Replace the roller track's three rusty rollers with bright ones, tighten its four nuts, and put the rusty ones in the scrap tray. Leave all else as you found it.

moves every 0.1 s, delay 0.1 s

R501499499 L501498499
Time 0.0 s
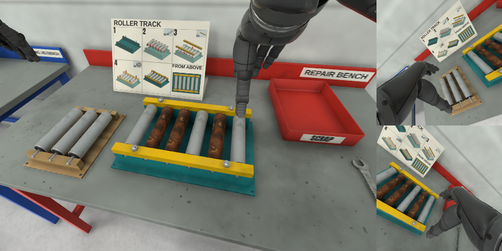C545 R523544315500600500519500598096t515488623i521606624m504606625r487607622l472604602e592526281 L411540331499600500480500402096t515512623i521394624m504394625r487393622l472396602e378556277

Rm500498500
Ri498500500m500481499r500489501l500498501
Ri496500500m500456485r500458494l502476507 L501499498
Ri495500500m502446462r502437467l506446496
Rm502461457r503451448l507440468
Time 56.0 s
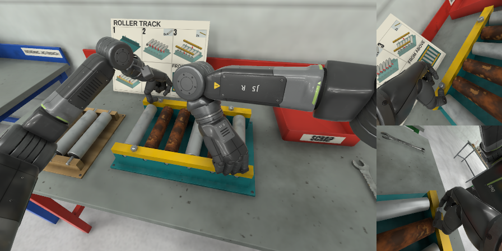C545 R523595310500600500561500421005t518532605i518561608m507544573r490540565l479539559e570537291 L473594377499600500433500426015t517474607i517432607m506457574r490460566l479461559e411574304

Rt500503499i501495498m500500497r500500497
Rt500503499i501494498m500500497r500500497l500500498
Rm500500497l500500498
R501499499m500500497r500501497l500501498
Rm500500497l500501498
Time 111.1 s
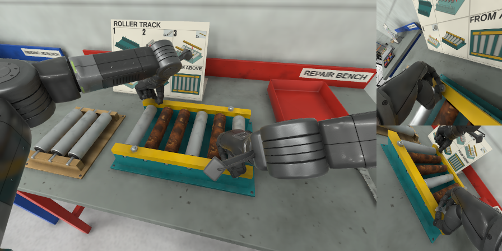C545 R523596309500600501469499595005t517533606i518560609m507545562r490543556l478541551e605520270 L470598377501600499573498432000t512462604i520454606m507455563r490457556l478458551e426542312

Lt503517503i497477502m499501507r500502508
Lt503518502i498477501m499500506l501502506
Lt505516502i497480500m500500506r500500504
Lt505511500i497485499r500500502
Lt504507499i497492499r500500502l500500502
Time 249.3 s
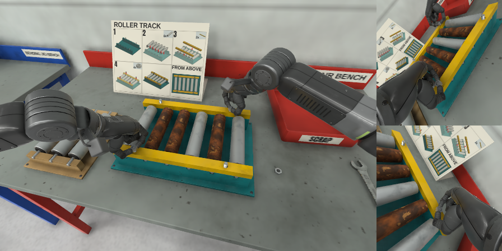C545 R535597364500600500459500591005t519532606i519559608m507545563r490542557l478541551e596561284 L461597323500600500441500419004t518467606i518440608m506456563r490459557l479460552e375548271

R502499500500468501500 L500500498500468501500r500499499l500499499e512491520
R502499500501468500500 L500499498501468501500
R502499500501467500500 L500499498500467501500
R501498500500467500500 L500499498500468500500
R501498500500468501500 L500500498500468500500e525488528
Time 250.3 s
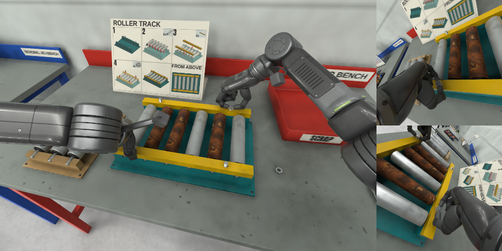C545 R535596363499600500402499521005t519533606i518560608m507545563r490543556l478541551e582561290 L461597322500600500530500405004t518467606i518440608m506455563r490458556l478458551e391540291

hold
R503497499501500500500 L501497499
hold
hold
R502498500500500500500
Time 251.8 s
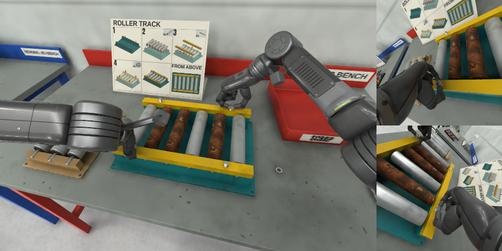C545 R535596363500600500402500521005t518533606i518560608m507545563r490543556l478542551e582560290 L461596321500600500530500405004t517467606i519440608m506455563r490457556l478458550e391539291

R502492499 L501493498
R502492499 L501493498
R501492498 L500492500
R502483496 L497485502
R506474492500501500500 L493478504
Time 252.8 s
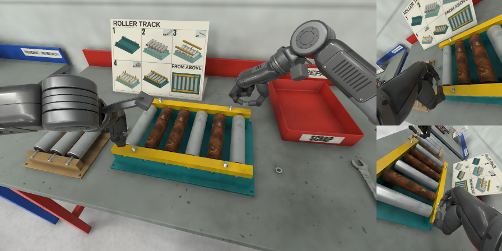C545 R544586354500600501408500540005t517533606i518560608m507545563r490543556l478542551e598559283 L455588326500600499520499402004t517467606i519440608m506455562r490457556l478458550e384539285

R525500473499517500500 L487501509501509500500
R525499473499517500500 L488501509500509500500
R525499473500518501500 L489501510500509500500t501496499
R524500472500518501500 L489501510500509500500
R524500473499518500500 L489501509501508500500
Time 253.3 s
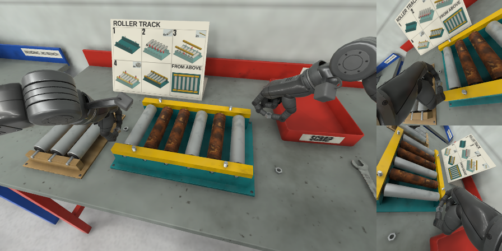C545 R557587340499600501426499568005t517533606i518560608m507545563r490543556l478542551e617562267 L449589332499600500504500400005t517467606i519441608m506455562r490457556l478458550e378544276

R523500473499518500500e523495469 L488501509501508500500
R523501473500518500500 L487501509500509500500
R524500474500517500500 L487501509500509500500
R524500475499517500500 L487501510501509500500
R525499474499518500500 L488501510501509500500
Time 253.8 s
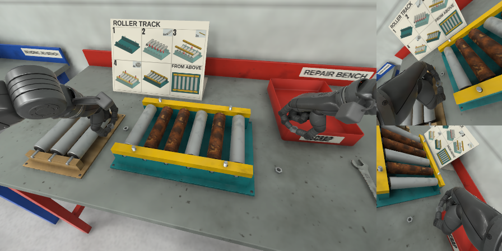C545 R568587328499600501449499586005t517533606i518560608m507545563r490543556l478542551e629561250 L443590337499600500490500401005t518468607i519441608m506455562r490457556l478458550e374547270

R523501475500517500500t500501499i501493496 L489502509500508500500
R517512483500510500500 L492512505500505500500
R509525491 L495523502
R506533495 L497528501
R506533495 L498526501
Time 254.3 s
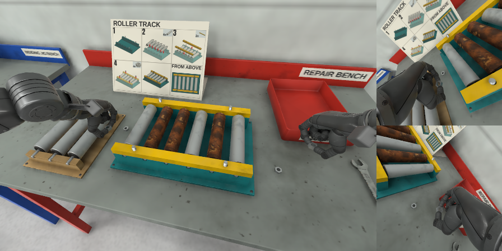C545 R578594318499600500469499595005t517532606i518559607m507545563r490543556l478542551e635562236 L438597341499600500478500402005t518468607i519441608m506455562r490457556l478458550e372550267

R505532495 L500526500
R505531495 L500526500
R506532495 L500527501e501500504
R506531495 L500526501t501495497i500507497
R504519497 L500516501
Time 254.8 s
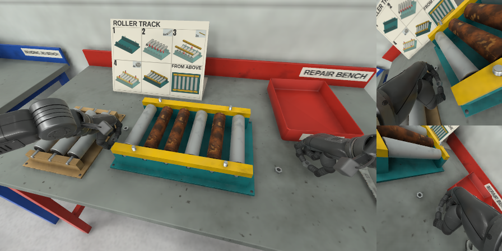C545 R581611316499600500469500595005t517532606i518559607m507545563r490543556l478542551e636566231 L437612342499600500478500402005t518468607i519441608m506455562r490457556l478458550e372551268

R502506498
hold
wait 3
R500499500
hold
R500499500 L499499499
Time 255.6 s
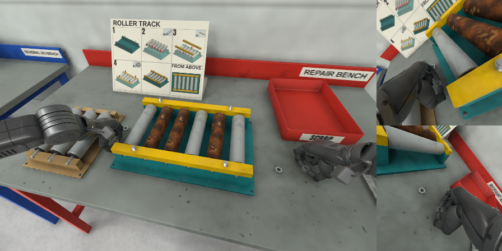C545 R581615316499600500469500595005t517532606i518559607m507545563r490543556l478542551e636567229 L437615342499600500479500402005t518468606i518441608m506455562r490457556l478458550e373552268

hold
hold
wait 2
R499500499e500497501 L501500499
R499501498 L501501499
R499501499 L500502500
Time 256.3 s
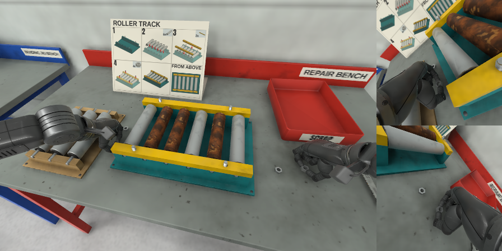C545 R581615316499600500469500595005t517532606i518559607m507545563r490543556l478542551e636567229 L437615342499600500479500402005t518468606i518441608m506455562r490457556l478458550e373552268

R499502499
L500500499
R500501499 L501500499
R500502499 L500501499
R500502499 L500501500
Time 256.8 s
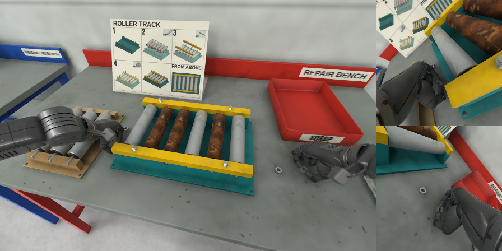C545 R581616316499600500469500595005t517532606i518559607m507545563r490543556l478542551e636567229 L437616342499600500479500402005t518468606i518441608m506455562r490457556l478458550e373552269

R500501499 L500501499
R500501499 L501501499
R500502499 L500502499
R500499499 L500499499
hold
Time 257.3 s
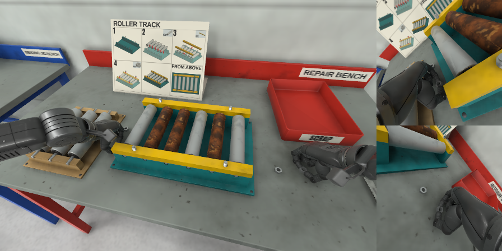C545 R581617316499600501469499595005t517532606i518559607m507545563r490543556l478542551e636568230 L437617343499600501478501402005t518468606i518441608m506455562r490457556l478458550e373552269

hold
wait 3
Rt501502499i501495498 Lt500496498i501505497
Rt500501500i500498500 Lt500499499i500502499
R500498499t500499500i500501500 Lt500501500i500499500
Rt500498500 Lt500502500i500499500
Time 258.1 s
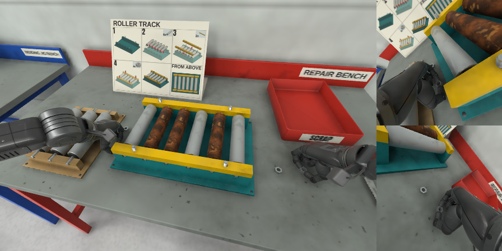C545 R581617316499600500469500595005t517532607i518559608m507545563r490543556l478542551e636567230 L437617342499600500479500402005t518468606i518440608m506455562r490457556l478458550e373552269

Rt500498499i500501499 Lt500502500i500498500
Rt500497499i500502499 Lt500503500i500498500
Rt499494501i499507500m500500502r500499501l500499501 L500498499t500506501i499493500m500500502r500501501l500501501
Rt499494501i499508501m500499506r500500503l500500503 Lt499507501i499490500m500501506r500502504l501503503
Rt500497500m500500506r500499504l500499504 Lt499503500m500502507l500501504
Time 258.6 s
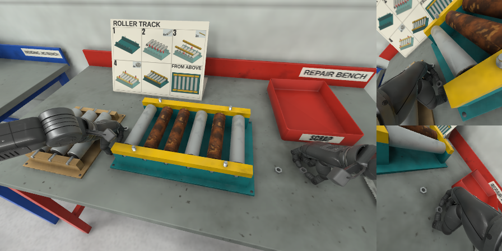C545 R581617316499600500469500595012t517527606i518564607m507545563r490543556l478542551e636567229 L437617342499600500479500402012t519472607i518436608m506455563r490458556l478459551e373552269

Rm500500506r500497505l501498506 Lt499501499i500497500m500501507r500501507l500501503
R500497499m500499505r500498505 L500497500i500501500m500500505l500500505
R500484499m499499504r500499505l500500502 L501485500m500499504r500500504
R500470500500501500500r500500502l500500502 L501471500r500500502l501500504
R496461504500505500500m500500501r500500502 L501460499
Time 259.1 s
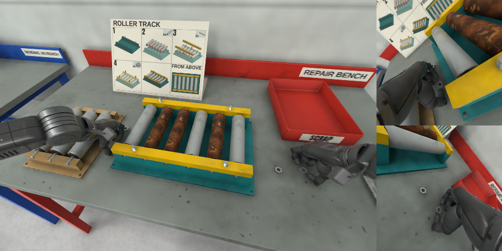C545 R581615316499600500469500595017t517524606i517569608m506543573r490540564l478540558e636567229 L437615343499600500479500402018t517476606i517430608m506457573r490460565l478461558e373552269

R490459508500509500500 L501457497r500500501
R488458511500511499500l501499501 L501456497
R489458511500511499500 L500457496
R490457511500512500500 L500457496
R491460509500511500500e491484527 L501460496
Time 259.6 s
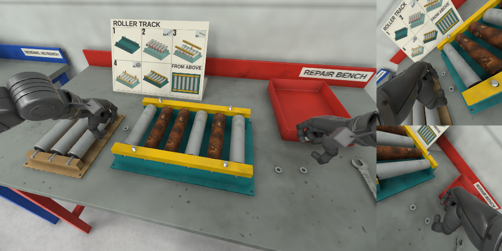C545 R577596320500600500481500598017t517524606i517569608m506543574r490540566l479539560e633563239 L438595342499600501479500402018t517476606i517430608m506456574r490460566l479461560e372549267

R494473505 L501473497e502492502
R498490501500502500500
hold
hold
R501499499
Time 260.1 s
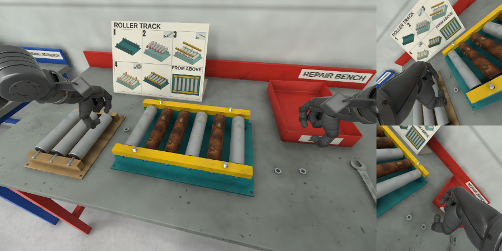C545 R574584324500600500494500600017t517524606i517569608m506543574r490540566l479539560e631559247 L438583341499600500479500402018t517476606i517430608m506456574r490460566l479461560e373547268

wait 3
R501499499
R501499499
hold
hold
Lt500500501i500499502m500500501
Lt500505509i500492511m499500512
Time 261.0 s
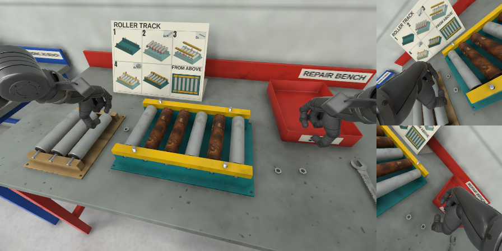C545 R575584323500600500493500600017t517524606i517569608m506543574r490540566l479539560e631559246 L438583341499600500479500402018t517476606i517430608m506456574r490460566l479461560e373547268

Lt502518517i501478517m498486535
Lt499529515i505473513m499463546
Lt499527507i505476504m501443535
Lt497518500i505488500m502455515
Li503495499m501473501
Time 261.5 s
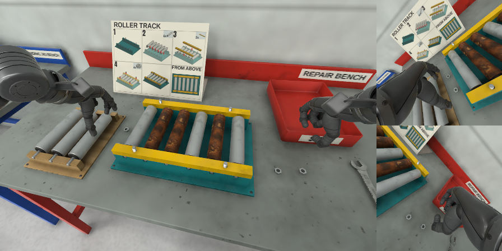C545 R575584323500600500493500600017t517524606i517569608m506543574r490540566l479539560e631559246 L438583341499600500479500402089t517507624i521397625m506410626r490460566l479461560e373547268

hold
Lm500496499
Rt500499501i500502502m500500501
Rt501494509i500509511m499501512
Rt502482517i501522517m498513534
Rt499472515i502527513m499544546
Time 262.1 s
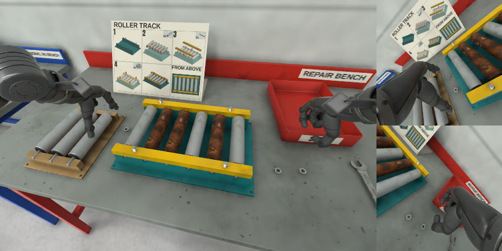C545 R575584323500600500493500600021t517522609i517573613m506543578r490540566l479539560e631559246 L438583341499600500479500402096t515512623i524395625m506394625r490460566l479461560e373547268

Rt498472506i507524503m501557535
Ri506513499m502545515
Rt498492499m501524502
hold
Rm500503499
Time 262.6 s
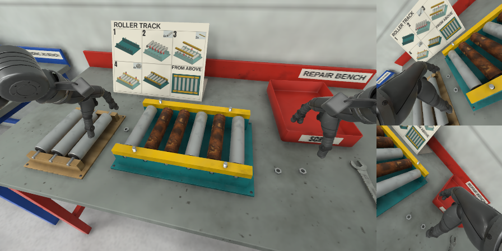C545 R575584323500600500493500600096t516489623i523606624m506603626r490540566l479539560e631559246 L438583341499600500479500402096t515512623i524395625m506394625r490460566l479461560e373547268

hold
R497498502500502500500t500504501i500495501m500495499 L509499495t500495501i500501500m500501500
R493496509500504500500i500498501m500498500l500500499 L524499488t500491503i500503501m500503501r500500499l500500499
R489495514500506500500t500501500i500497500m500498500 L535499483t500495501m500503500r500501500l500501500
R488495516500506499500t500504500i500494500m500494500 L539498482t500497500i500502500m500505500r500500501l500500501
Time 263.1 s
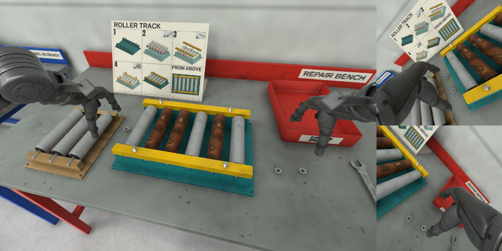C545 R573583325500600500496500600096t515491624i524603625m506603625r490540566l479539560e630559249 L442584339499600500479500402096t515508624i524399626m506395625r490460566l479461559e374546270

R488496516500506500500t500507500i500489500m500488500 L540498481t500497500i500507500m500509500r500500501l500500501
R489496516500507500500t500507500i500494500m500494500 L539498481t500496500i500506499m500505500
R489495516500507500500t500509500i500495500m500495500 L538498482500501500500t500496500i500506499m500505500
R489494517501507500500t500507500i500494500m500495500 L539498482t500496500i500500499m500505500
R488495516501506500500t500507500i500489500m500489500e492499512 L539498482t499492500i500503500m500510500e527477526
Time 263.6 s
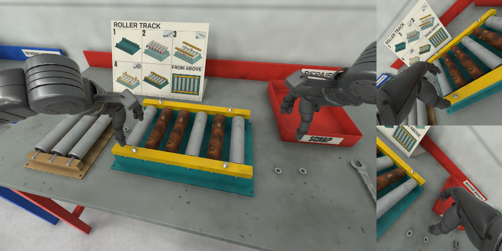C545 R567581334500600499508501600079t515500624i523593625m506594625r490540566l479539559e623557261 L462583330499600501478500402081t516501625i523407626m506404625r490460567l479461560e382541282

R488495516500506500500t500507500i500495500m500494500 L539498482t499496500i500503500m500505500
R487495516500507499500t500510500i500495500m500493500 L535500483t500493500i500509500m500505500
R487495516500507499500t500506500i500495500m500495500 L528506485t500497500i500504500m500505500e526492520
R490496512500505500500t500504500m500495500 L522509489t500492500i500504500
R495497506t500504500i500495500m500495500 L520511489t500497500i500504500m500505500
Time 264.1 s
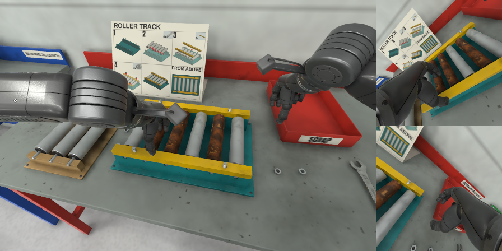C545 R560579343500600500520500598055t515512624i523582625m506582625r490540566l479539559e614555271 L481584322499600500478500402064t515493625i523415626m506414625r490460567l479461560e396532295

L521509488t500493500m500505500
Rt500504500 L522512487t500497500i500504500m500505500
Rt500501500 L517510490t500497500i500504500m500505500
Rt500502500i500499500m500499500 L508504496t500501500i501500500m500501500
Rt500506500i500496500m500496500r500500498l500500499 Lt500495499i500502499m500502499r500500499l500500499
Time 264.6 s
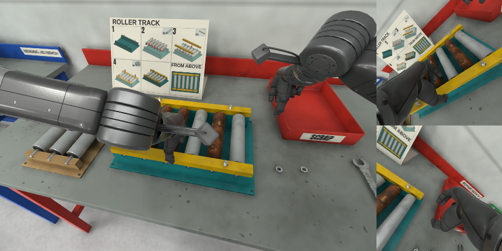C545 R559577344500600499522501598045t515517624i523577625m506577625r490540566l479539559e612554272 L491589316499600500478500402050t515486625i523420626m506422626r490460567l479461560e408531302

Rt500500501i501500500m501500500r500500501l500500501 L499499499t500499500i500503500m500501500
Rt500498500i500501500r500500501l500500501 Lt500498500i500502500m500502500
Ri500502500m500502500 Lt500494500i500504500m500504500r500500499l500500499
L500500499t500499500i500501500m501500500r500500501l501500500
L499506499m500499500r500500501
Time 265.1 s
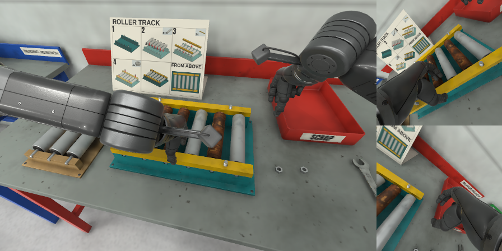C545 R559577344500600499522501598045t515517624i524576625m507577625r490540566l479539560e612554272 L491589315499600500478500403043t515482625i524423625m506425625r490460565l478461559e409531303

L499511498m500498500l500500501
L499512498e501504502
Re500498499 L500509498
L500507499
L501505499
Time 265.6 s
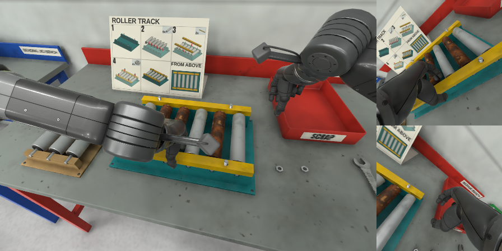C545 R559577344500600499522501598045t515517624i524577625m506577625r490540566l479539560e612554272 L491594315499600500478500402044t515483625i524424625m506423625r490460566l479461560e409532303

L500505498
hold
hold
Lt500497500i500503500m500503500
Lt500494500i500505500m500505500
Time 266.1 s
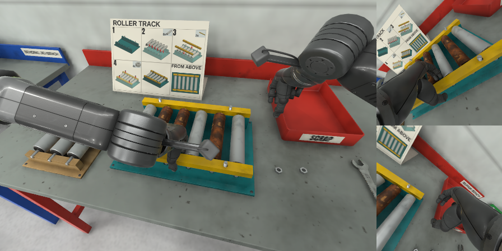C545 R559578344500600499522501598045t515517624i524577625m506577625r490540566l479539560e612554272 L491596315499600500478500402044t515483625i523424625m506423625r490460566l479461560e409534304

Li500505500m500505500
Lt500495500i500505500m500505500
Lt500495500i500505500m500505500
Li500505500m500505500
Lt500495500i500505500m500505500
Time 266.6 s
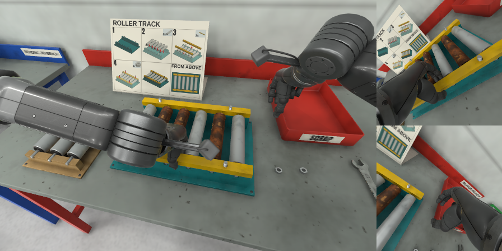C545 R559578344500600499522501598045t515517624i524577625m506577625r490540566l479539560e612554272 L491596315499600500478500402030t515475625i523431625m506431625r490460566l479461560e409534304

Lt500495500i500505500m500505500
Lt500499500i500501500m500501500
Lt501488497i500506498m500505498r500500498l500500499
Lt502479493i499510497m500509496r500500497l501500497
Lt502478492i499511496m500510495r500500497
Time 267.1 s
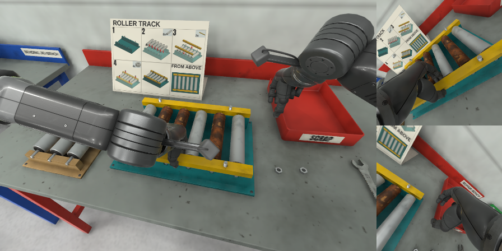C545 R559578344500600499522501598045t515517624i524577625m506577625r490540566l479539560e612554272 L491596315499600500478500402023t515472625i524435626m506435626r490460566l478461560e409534304

Lt502478492i498512496m499511495r500500497l501499497
Lt502478493m499511496r500500497
Lr500500497l500500498
Lr500500497l500500498
hold
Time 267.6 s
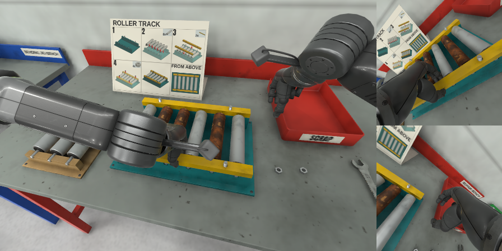C545 R559578344500600499522501598045t515517624i524577625m506577625r490540566l479539560e612554272 L491596315499600500478500402021t515471624i523435625m506435625r490460561l479460556e409534304

Lr500499497l500499498
hold
hold
L500497499r499499499l500499498
L499495499
L499493499
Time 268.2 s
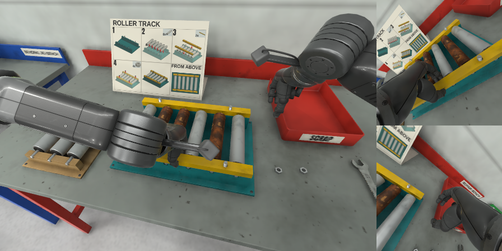C545 R559578344500600499522501598045t515517624i524577625m506577625r490540566l479539560e612554272 L491596315499600500478500403021t515471624i523435625m506435625r490459557l479459552e409534304

L500492499t503475491i499513496m499512495r500499499
L500491499t503472489i498515495m499514494
L500491499t503469488i498516495m499515494r500499499
L500490499
L500491499
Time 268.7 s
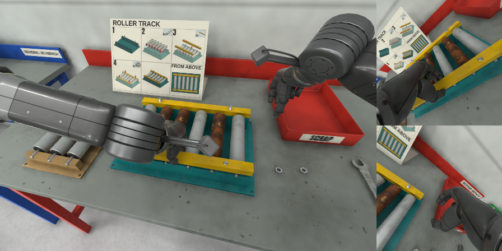C545 R559578344500600499522501598045t515517624i524577625m506577625r490540566l479539560e612554272 L491593315499600500478500403020t515471624i523436625m505435625r490458556l478459551e409532303

L500491499m500515493
L500491499
L500491499
L500492499
L500492499
